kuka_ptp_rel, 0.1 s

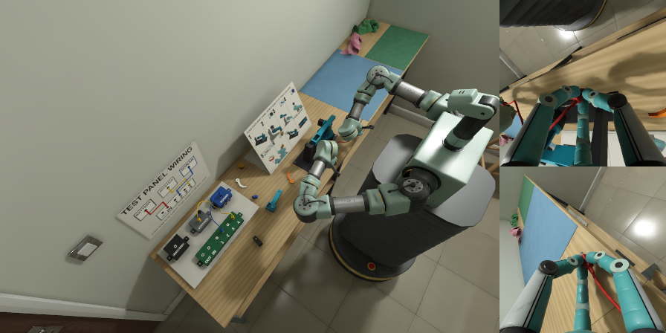R joints 94 11 -128 109 -143 133 137, 409 -227 864, 4 -79 -62, -2 62 -79, 9, tips 0 -8 147, 13 7 148, -12 6 149. L joints 74 45 -79 126 -128 95 147, 403 122 896, 4 -29 -96, -10 95 -29, 8, tips 0 8 147, 12 -6 149, -14 -7 149. Torso joints 351. Base. Camera 151 836 2069, 41 -34 -85, -76 -65 -10

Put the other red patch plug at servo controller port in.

R: PTP_REL {A1 0.71, A2 2.10, A3 2.38, A4 1.85, A5 0.57, A6 -0.83, A7 0.48}
R: GRIP(0.2)
L: PTP_REL {A1 0.52, A2 -0.01, A3 0.27, A4 0.14, A5 0.45, A6 0.43, A7 0.00}
L: GRIP(0.0)
